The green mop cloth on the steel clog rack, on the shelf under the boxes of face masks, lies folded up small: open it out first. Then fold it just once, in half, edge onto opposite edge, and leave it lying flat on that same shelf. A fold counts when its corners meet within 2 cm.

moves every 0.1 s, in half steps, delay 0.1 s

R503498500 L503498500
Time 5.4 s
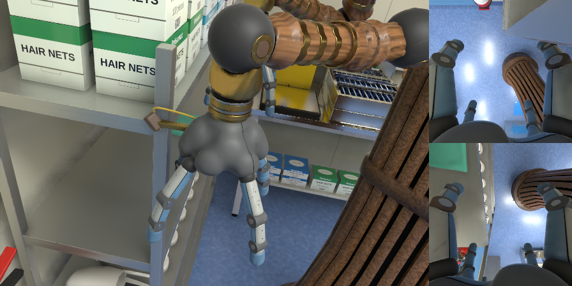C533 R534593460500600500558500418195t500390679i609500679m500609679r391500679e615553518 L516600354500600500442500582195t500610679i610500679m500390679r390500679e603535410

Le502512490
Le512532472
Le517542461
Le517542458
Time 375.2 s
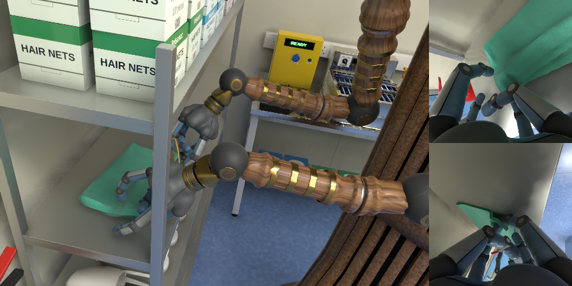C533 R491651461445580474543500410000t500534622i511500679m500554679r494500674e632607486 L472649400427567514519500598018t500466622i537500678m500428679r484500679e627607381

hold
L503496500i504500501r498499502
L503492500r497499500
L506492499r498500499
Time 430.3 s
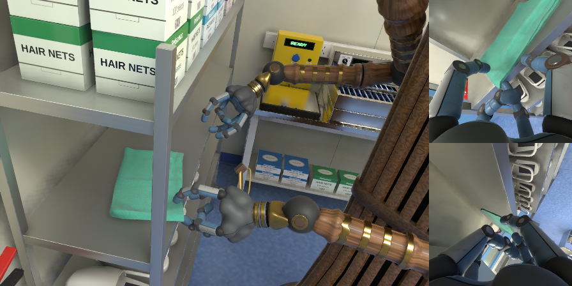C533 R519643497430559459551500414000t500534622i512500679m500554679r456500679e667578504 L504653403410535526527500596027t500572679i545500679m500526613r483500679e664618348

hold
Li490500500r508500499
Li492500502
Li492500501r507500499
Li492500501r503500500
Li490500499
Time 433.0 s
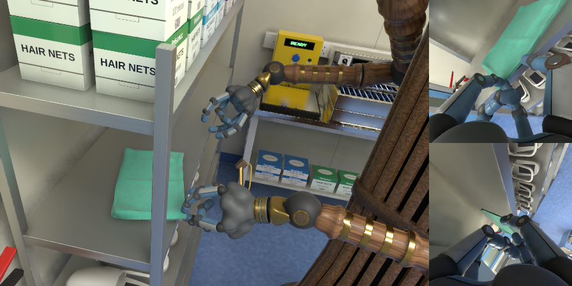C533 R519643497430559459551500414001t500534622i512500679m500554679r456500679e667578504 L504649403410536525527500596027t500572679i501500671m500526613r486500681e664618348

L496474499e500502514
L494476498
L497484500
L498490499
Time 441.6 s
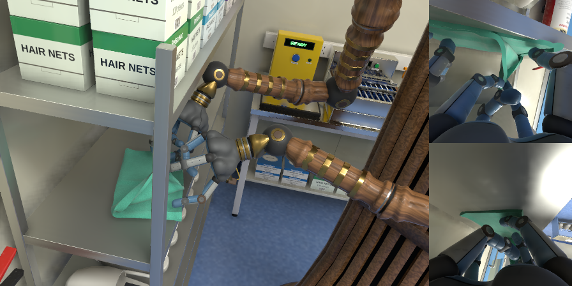C533 R486651462457578455550479416000t500534622i509501678m500554679r456500679e620603505 L492634422405530489531577444045t500590679i500500670m500526613r485501682e647614374

L515508493496500519500
L510506492496500512500
L507504490498500506500
L505502489500498503500
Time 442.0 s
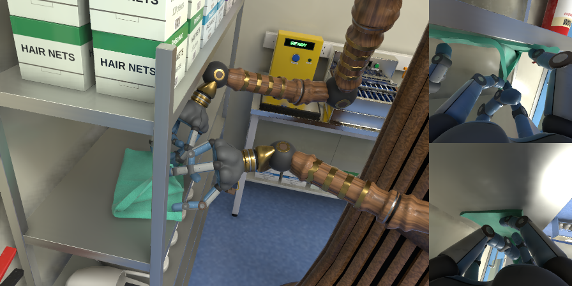C533 R486651462457578455550479416001t500534622i509501678m500554679r456500679e620603505 L494636421403520488523578442045t500590679i500500670m500526613r485501682e649615371

L502498490
L501496491
L501494491
L503494492
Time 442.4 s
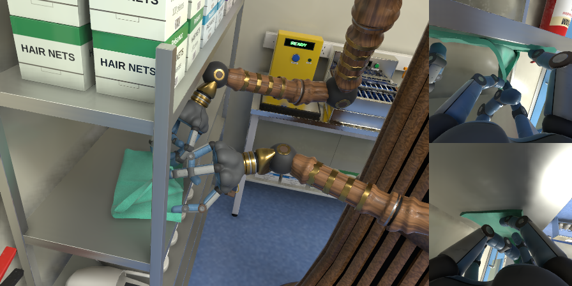C533 R486651462457578455550479416000t500534622i509501678m500554679r456500679e620603505 L494635419403520488523578442044t500590679i500500670m500526613r485501682e650615371

L505492493
L503492492
L503494492
L503498492
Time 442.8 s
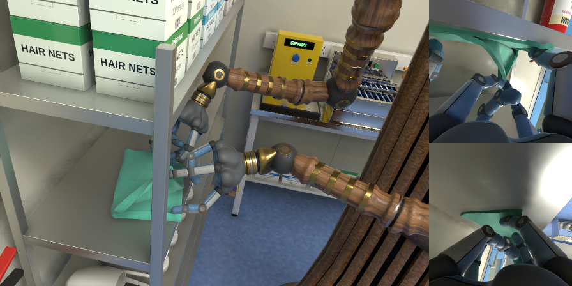C533 R486651462457578455550479416000t500534622i509501678m500554679r456500679e620603505 L494634417403520488523578442044t500590679i500500670m500526613r485501682e650616370

L503498495
hold
hold
hold
L504498498
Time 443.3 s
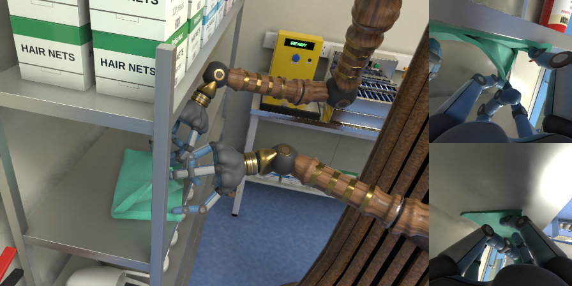C533 R486651462457578455550479416000t500534622i509501678m500554679r456500679e620603505 L494634416403520488523578442044t500590679i500500670m500526613r485501682e651616369

L503498495
L503500492
L501500491
L502500490
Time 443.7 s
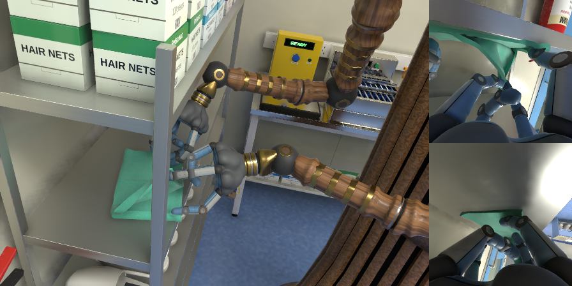C533 R486651462457578455550479416000t500534622i509501678m500554679r456500679e620603505 L494634416403520488523578442044t500590679i500500670m500526613r485501682e651616369

L504500491
L504502491
L502502490
L502502490
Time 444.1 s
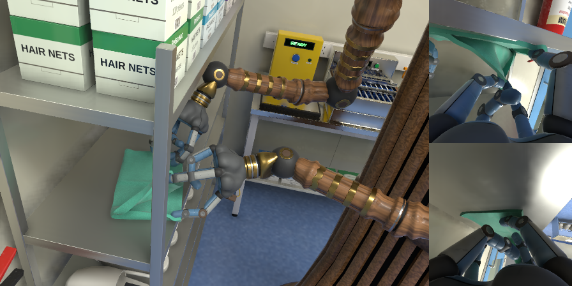C533 R486651462457578455550479416001t500534622i509501678m500554679r456500679e620603505 L494635413403520488523578442044t500590679i500500670m500526613r485501682e652616367

L502500490
L504500488
L504500488
L503500492
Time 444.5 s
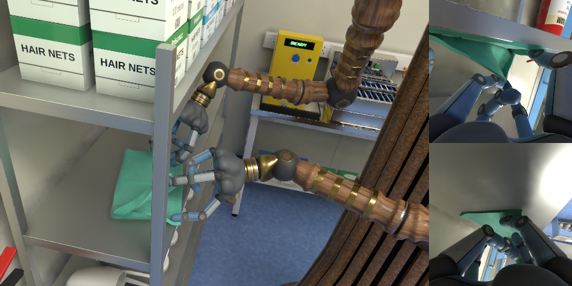C533 R486651462457578455550479416000t500534622i509501678m500554679r456500679e620603505 L494635411403520488523578442044t500590679i500500670m500526613r485501682e652616367

L502500497
hold
L504498498
hold
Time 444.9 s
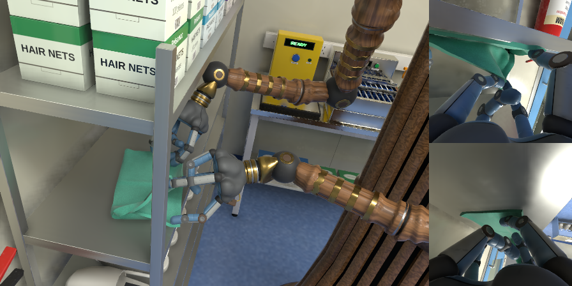C533 R486651462457578455550479416001t500534622i509501678m500554679r456500679e620603505 L494636410403520488523578442044t500589679i500500670m500526613r485501682e653616366

L503498500
hold
hold
L500498500
L496498502500502500500
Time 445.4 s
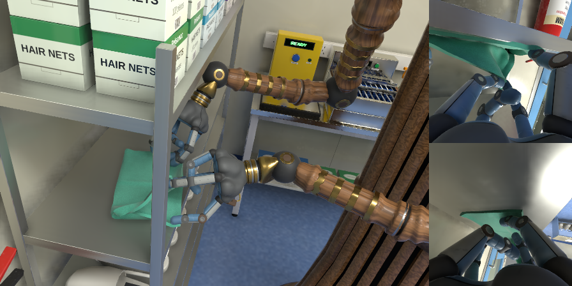C533 R486651462457578455550479416000t500534622i509501678m500554679r456500679e620603505 L494635410403520488523578442044t500589679i500500670m500526613r485501682e653616366

L492498504500502497500
L491496506501502496500
L487496505501502496500
L485496504501502496500
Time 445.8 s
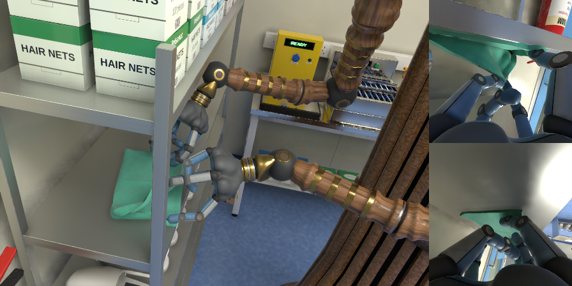C533 R486651462457578455550479416000t500534622i509501678m500554679r456500679e620603505 L491635412403522489524578442044t500590679i500500670m500526613r485501682e650616368

L484496501501502496500
L486498500502502494500
L484498501502502494500
L483498503501502496500
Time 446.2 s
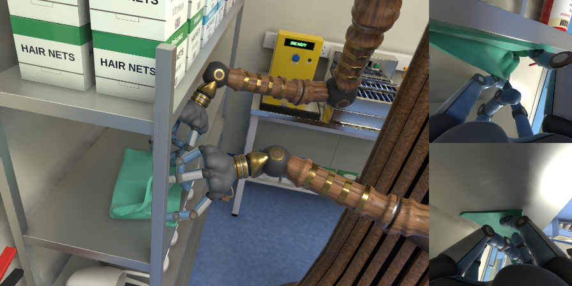C533 R486651462457578455550479416001t500534622i509501678m500554679r456500679e620603505 L487635412404526490527577442044t500590679i500500670m500526613r485501682e647615370

L483498500501502496500
L484498499499502494500
L484498499501502496500
L484498499
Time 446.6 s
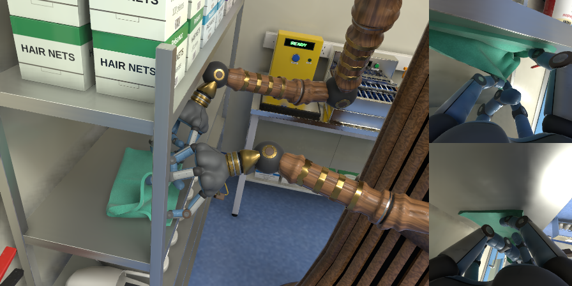C533 R486651462457578455550479416000t500534622i509501678m500554679r456500679e620603505 L483636412405530492529576442044t500590679i500500670m500526613r485501682e644614373

L485498497500502497500
L487498498
L491498499
L496498499500502500500
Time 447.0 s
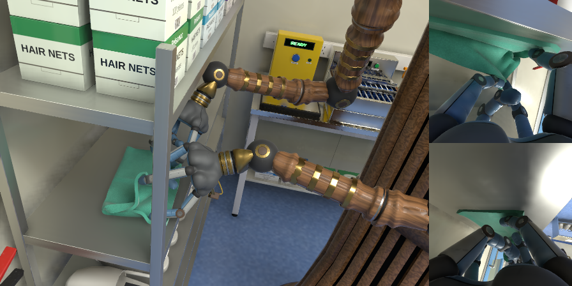C533 R486651462457578455550479416000t500534622i509501678m500554679r456500679e620603505 L479636412405531492529576442044t500590679i500500670m500526613r485501682e641613374

hold
L501498498
hold
hold
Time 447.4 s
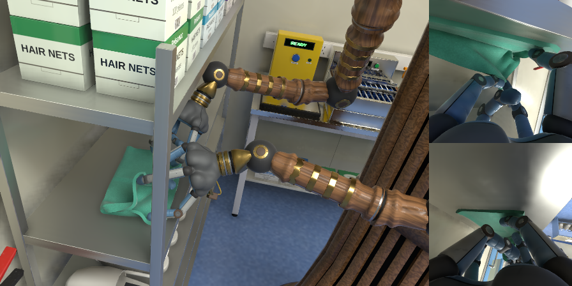C533 R486651462457578455550479416000t500534622i509501678m500554679r456500679e620602505 L479636412405531493529576441044t500590679i500500670m500526613r485501682e641613374

L504494501
L504490501501500498500
L507486500
L507484500504502498500
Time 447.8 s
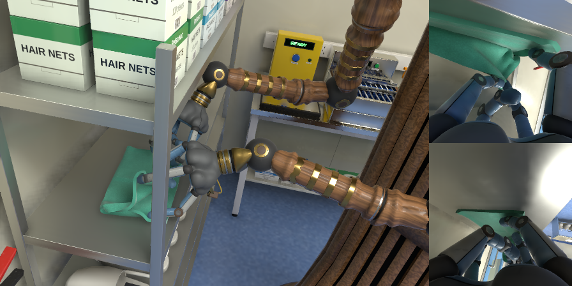C533 R486651462457578455550479416000t500534622i509501678m500554679r456500679e620602505 L479634412405532493529576442044t500590679i500500670m500526613r485501682e641613374

L512486501512504496500
L517484500522504493500
L523486499527506492500
L524488500527508492500
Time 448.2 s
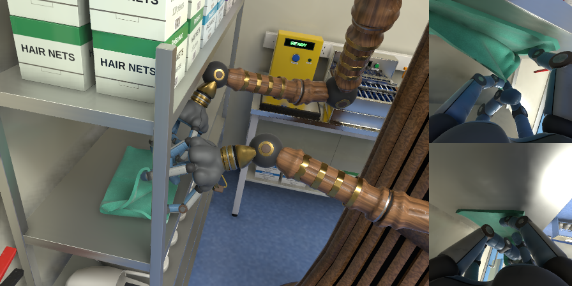C533 R486651462457578455550479416001t500534622i509501678m500554679r456500679e620602505 L482631412407537502531582453044t500590679i500500670m500526613r485501682e644614371

L516494499518504495500
hold
hold
L503498500
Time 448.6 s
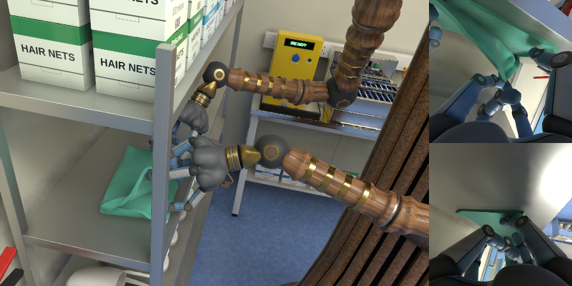C533 R486651462457578455550479416000t500534622i509501678m500554679r456500679e620603505 L484631413408538506533585459044t500590679i500500670m500526613r485501682e645615369

R503498500
hold
hold
L504498501504500498500
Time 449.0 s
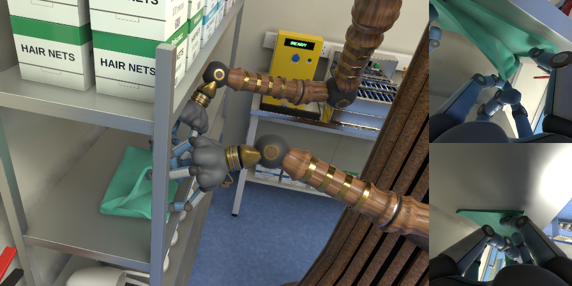C533 R486651462457578455550479416001t500534622i510501678m500554679r456500679e620603505 L484631412408538506532585459044t500590679i500500670m500526613r485501682e645615369

L507498500509500497500
L511496498515500496500
L514496498520500492500
L514496498525500488500
